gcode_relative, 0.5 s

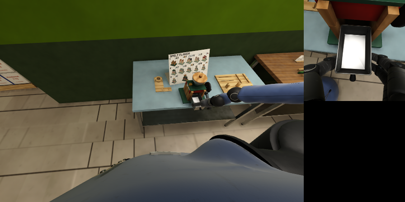R 533 -524 59, 44 -3 -90, -7 -100 0, 83, tips 0 -55 177, 15 51 178, -15 51 178. Base. Camera 123 -25 892, 53 -11 -84, -20 -98 -1

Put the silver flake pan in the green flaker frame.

G91 G1 X11.4 Y-1.0 Z-0.3 A0.0 B0.0 C0.0 S68.6
